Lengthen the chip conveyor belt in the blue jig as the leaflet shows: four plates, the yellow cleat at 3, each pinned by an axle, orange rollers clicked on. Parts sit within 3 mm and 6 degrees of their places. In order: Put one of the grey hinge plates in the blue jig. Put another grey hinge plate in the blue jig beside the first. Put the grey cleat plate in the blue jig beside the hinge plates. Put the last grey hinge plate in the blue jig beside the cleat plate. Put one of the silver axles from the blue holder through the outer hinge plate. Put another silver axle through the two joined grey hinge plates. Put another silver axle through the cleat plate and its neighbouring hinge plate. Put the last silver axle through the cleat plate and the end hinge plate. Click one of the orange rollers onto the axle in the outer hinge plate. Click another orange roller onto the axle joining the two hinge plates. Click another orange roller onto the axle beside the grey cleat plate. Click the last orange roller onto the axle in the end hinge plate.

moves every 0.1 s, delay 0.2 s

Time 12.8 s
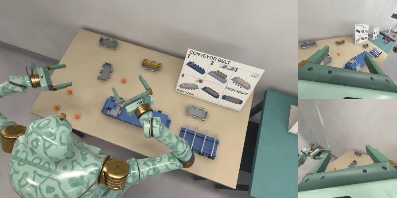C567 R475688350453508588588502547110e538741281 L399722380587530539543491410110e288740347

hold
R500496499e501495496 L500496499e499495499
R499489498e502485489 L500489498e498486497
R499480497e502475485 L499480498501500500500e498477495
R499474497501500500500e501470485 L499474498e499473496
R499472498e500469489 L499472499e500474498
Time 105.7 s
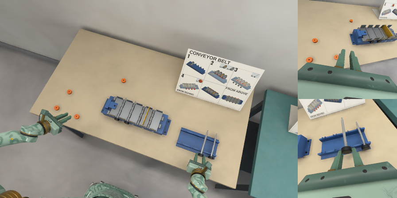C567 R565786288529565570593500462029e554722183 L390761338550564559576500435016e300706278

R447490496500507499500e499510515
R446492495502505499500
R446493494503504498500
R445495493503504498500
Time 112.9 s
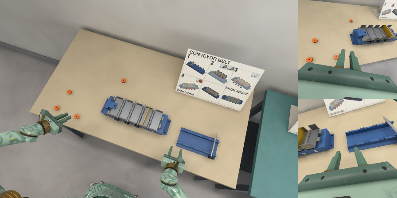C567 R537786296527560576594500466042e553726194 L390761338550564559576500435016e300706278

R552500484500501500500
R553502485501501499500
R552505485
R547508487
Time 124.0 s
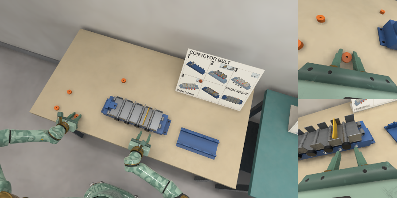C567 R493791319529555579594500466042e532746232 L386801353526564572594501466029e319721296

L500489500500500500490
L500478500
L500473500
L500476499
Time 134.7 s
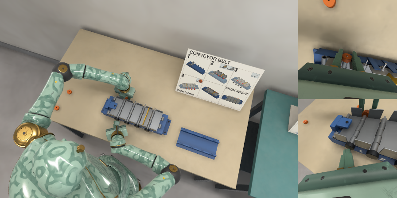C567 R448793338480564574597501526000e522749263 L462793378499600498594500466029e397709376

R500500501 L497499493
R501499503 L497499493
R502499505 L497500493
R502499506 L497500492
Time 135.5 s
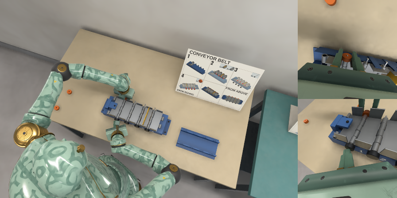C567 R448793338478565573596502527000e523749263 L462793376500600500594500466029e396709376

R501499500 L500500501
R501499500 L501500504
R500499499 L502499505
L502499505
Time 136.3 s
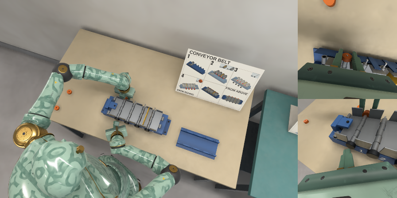C567 R448793337480564574596501526000e522749263 L462793377499600498594500466028e397710376

L501499505501500500500
hold
R501500501
R501500502
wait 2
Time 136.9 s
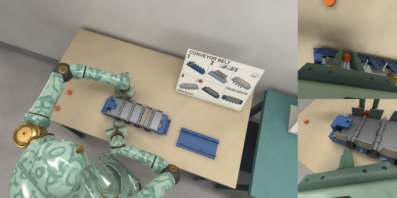C567 R448793337480564574597501526000e522749263 L462793377499600497594500466028e397710376

hold
L500498500e500495500
L498498496e499494500
hold
hold
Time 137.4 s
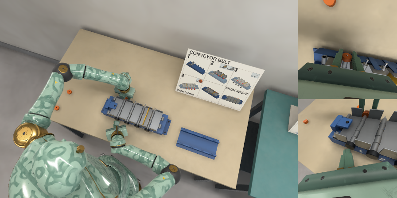C567 R448793338480564574597501526000e522749263 L462793377499600498594500466028e397709376

hold
hold
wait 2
L499500498500500500510
hold
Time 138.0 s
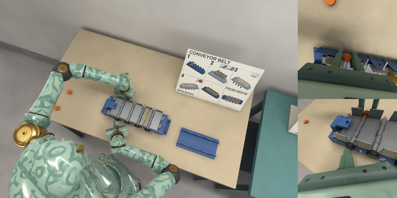C567 R448793337479565574596501526000e522749263 L462793377499600498594500466028e397708376

hold
L500499500
R499499498
R496496490
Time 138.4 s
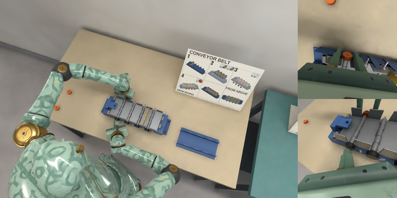C567 R448793338480564574597501526000e522749263 L462793376499600498594500466038e397708376

R494493482 L500497500
R495494486 L500484501
R498497495 L498469503500500500510
L488463507503499497500
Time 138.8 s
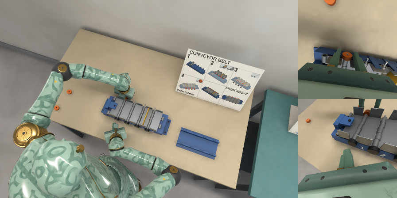C567 R446791333479564574596501526000e523750262 L462792376499600498594500466038e397708376

L475464510506498494500
L460473512509496493500
L451483513512494492500e439487500
Re500501500 L447494513513493492500
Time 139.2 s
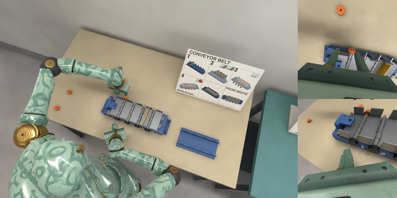C567 R446791333479564574596501526000e523750261 L455777380505600505595497468048e387700377

R500500499 L446501512514492493500
L445508511514491495500
L446510511515490496500
L446514509515488497500
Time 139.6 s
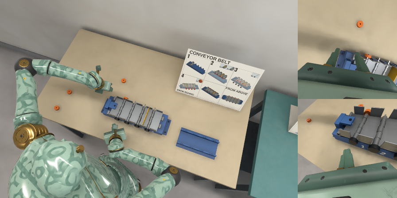C567 R446791332479564574596501526000e523750261 L433775385514596525597491477048e360699376

L447517508515487498500
L449518508514487500500
L450519508514487501500e469518480
L451518507513486502500e476516482
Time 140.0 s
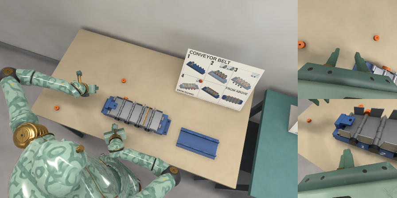C567 R446791332479564574596501526000e523750261 L410781389512587547599491492048e338706368

L452517506512485503500
L455514506511484503500
L457512506510484504500
L459509506509483506500
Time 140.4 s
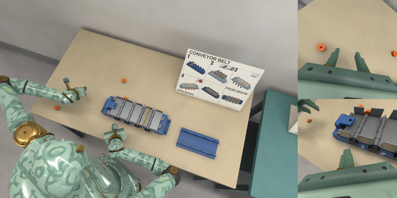C567 R446791332479564574596501526000e523750261 L389789392498577564599493512048e327713360

L462507505508483506500
L469504504507485506500
L476502503504489505500
L487501502502493503500
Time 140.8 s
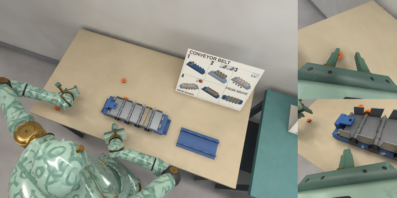C567 R446791332480564574596501526000e523750261 L372793394476567570594497534048e326714359

L495500500
hold
hold
hold
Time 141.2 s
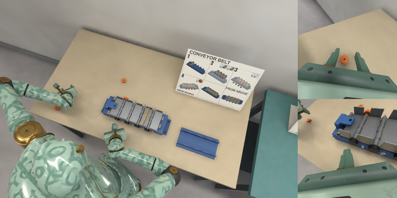C567 R446791332480564574596501526000e523750261 L367793395468564570591500542048e327715360

hold
hold
R500500499 L501500501
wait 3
L499508499
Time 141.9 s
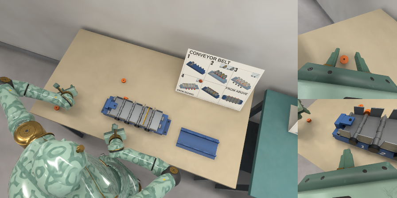C567 R446791332480564574596501526000e523750261 L367793395468564570591500542048e327715360

L498517499
L498521499e508509505
L499519499500500501500e507511504
L499511499e504507502
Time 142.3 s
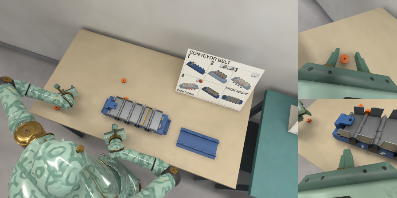C567 R446791332480564574597501526000e523750261 L367797395468564570591500542048e329716361

R499499499 Le501501501
L499503499499500499460
L500503499499500499460
L500503501499500499467
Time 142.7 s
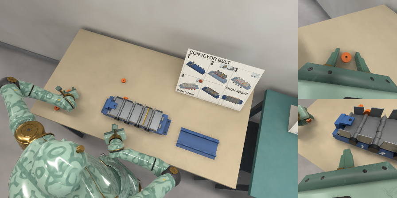C567 R446791332480564574597501526000e523750261 L367801395467563570591501542048e331719362

hold
R500500501 L500496501
L500485501
L500475500
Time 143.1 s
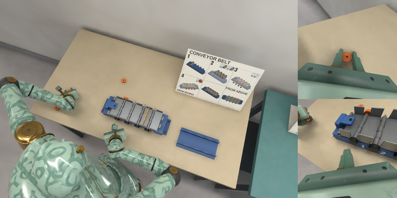C567 R446791332479564574596501526000e523751261 L367801395467564570591501542028e330719362

L499473499
L499480500
L500490501
hold
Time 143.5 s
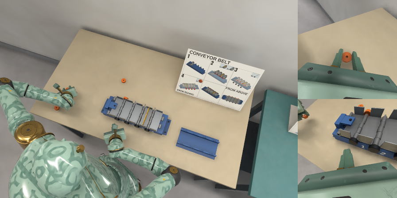C567 R446791332479564574596501526000e523751261 L367793395468565569591500542028e326716359

hold
hold
R515497495 L515493496497503499500
R529495490499500500500 L532487494493506498500
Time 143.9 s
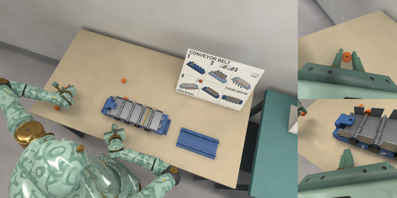C567 R446791332480564574596501526000e523751261 L367790395467564569591500542028e325715358

R535495488 L545482492491508497500
R530497489499499500500 L551481491490508496500
R517498494 L553482490489508496500e527495520
R506500498 L553483490489509497500
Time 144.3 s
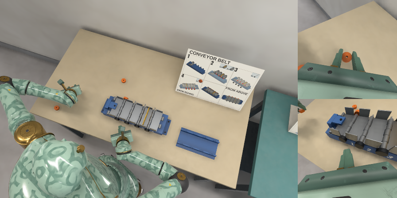C567 R458789328479565573597501526000e530746255 L381785392476572565594501534028e328715361

L554484491489509498500
L554485490489508497500
L555486490489508497500
L555488489490509498500
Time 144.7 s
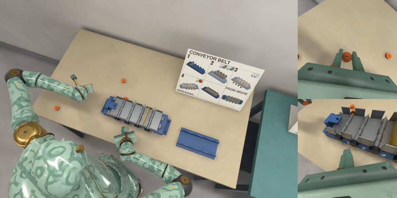C567 R460789327479565573596501527000e533743251 L404778388486583554598502522028e342713370

L556490489490509498500
L555492489489509498500
L555494490489510499500e543493507
L556496489489510499500e545496504
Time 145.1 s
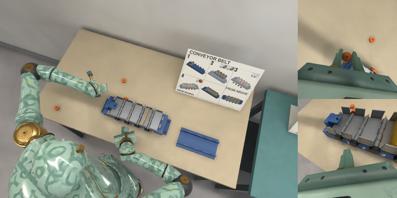C567 R460789327479565573596501527000e533743251 L428773384495591542600502510028e360710376

L556499489489510499500
L555502489488511500500
L555506489488511500500
L554509489488512500500
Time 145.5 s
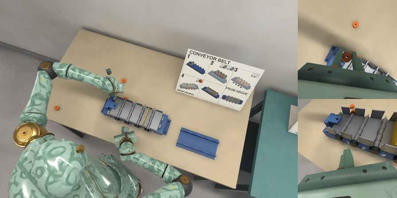C567 R460789327479565573596501527000e533743251 L452772380500596527600502495028e379709378

L552514489488512501500
R500499500 L549518490488513502500
L541519492490511502500
L531517494493509501500
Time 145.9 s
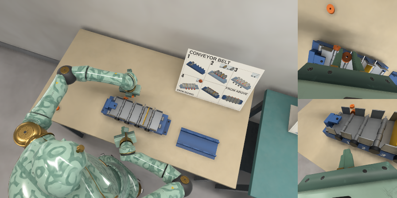C567 R460789327479565573596501527000e533743251 L475777375500600508597502477028e400714374

L516511497496505500500
L505505500499502500500
L499501502
hold
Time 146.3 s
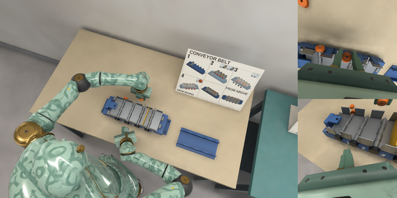C567 R460789327479565573596501527000e533743251 L486782373499600498594500466028e415720367

hold
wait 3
L498500500
hold
hold
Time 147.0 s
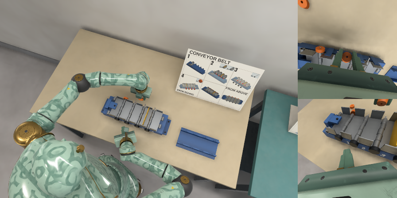C567 R460789327479565573596501527000e533743251 L486782373499600498594501466028e416720367

hold
R502506502 L500511500500500500505
R503510505501501500500 L500521499
R503509506 L499521497500499499500
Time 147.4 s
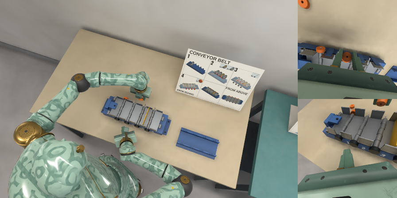C567 R460789327479565573596501527000e533743251 L486783373499600498594501466028e415720367

R503503507 L498515494
R502501506 L497510493
R502500506 L497507493
L497505494
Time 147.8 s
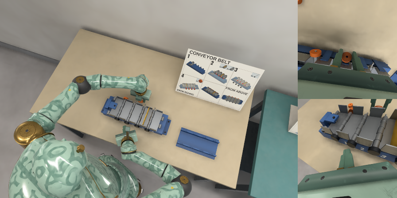C567 R462793330480565573597501526000e533744251 L485791372499600498594500467029e415725366

R500499501 L497506491
L497505490
L498503492
L501501503
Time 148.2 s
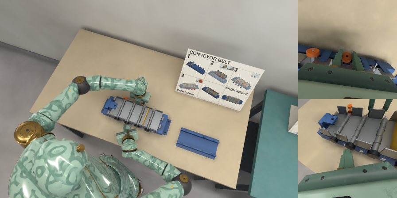C567 R462793332480565573597501526000e533744252 L484794370499600499594500467029e414726366

L503499511
R500499499 L498496516
L490496514
L483497511
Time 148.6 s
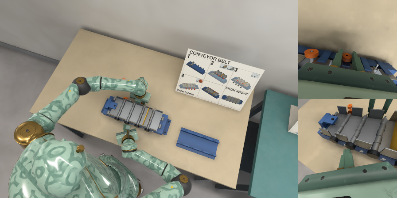C567 R462793332480565573597501526000e533744252 L485794371499600498594500467029e415727366

L483497507
L489498503
L495499500
L499500498
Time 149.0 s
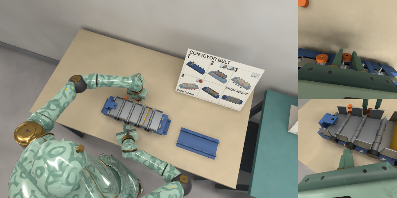C567 R462793332480565573597501526000e533743252 L479793376500600498594500467029e409726369

hold
hold
hold
hold
